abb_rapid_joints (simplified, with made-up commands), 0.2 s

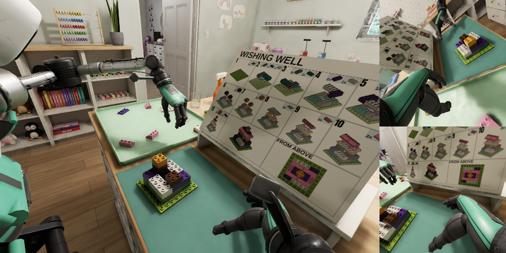R joints 92 108 -85 125 -52 33 -172, 463 -291 64, 0 70 -72, 100 0 0, 96, tips 15 -12 123, 21 106 124, 4 106 125, -13 107 122, -28 104 102. L joints 112 41 -86 87 115 -67 -45, 590 70 93, 4 0 -100, -6 100 0, 41, tips 15 -19 124, 24 -74 126, 7 -75 125, -10 -41 66, -21 -39 59. Torso joints 104. Camera 222 -382 393, 63 62 -48, 72 -70 4
T_ROB_R: MoveAbsJ [92.4,108.1,-84.5,125.4,-52.0,32.9,-171.7], v10, fine, tool0;
T_ROB_R: g_MoveTo 96.0;
T_ROB_R: Set_thumb [15.0,-12.0,123.1];
T_ROB_R: Set_index [21.1,105.7,124.2];
T_ROB_R: Set_middle [4.0,106.2,125.3];
T_ROB_R: Set_ring [-12.5,106.7,121.6];
T_ROB_R: Set_little [-28.1,104.4,102.2];
T_ROB_L: MoveAbsJ [112.0,40.7,-86.1,86.7,115.4,-66.6,-45.0], v10, fine, tool0;
T_ROB_L: g_MoveTo 40.7;
T_ROB_L: Set_thumb [14.7,-18.9,124.2];
T_ROB_L: Set_index [23.7,-74.5,125.6];
T_ROB_L: Set_middle [6.7,-74.8,125.2];
T_ROB_L: Set_ring [-9.6,-40.5,66.4];
T_ROB_L: Set_little [-21.0,-39.5,59.1];
Set_torso [104.4];

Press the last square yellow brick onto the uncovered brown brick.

T_ROB_R: MoveAbsJ [92.4,108.0,-84.5,125.3,-51.9,32.9,-171.7], v10, fine, tool0;
T_ROB_L: MoveAbsJ [110.1,33.4,-85.3,72.7,115.4,-68.1,-51.2], v300, fine, tool0;
T_ROB_L: g_MoveTo 40.4;
T_ROB_L: Set_thumb [14.9,-19.2,124.2];
T_ROB_L: Set_index [23.7,-74.3,125.5];
T_ROB_L: Set_middle [6.7,-74.8,125.1];
T_ROB_L: Set_ring [-9.6,-40.6,66.5];
T_ROB_L: Set_little [-20.8,-39.4,59.1];
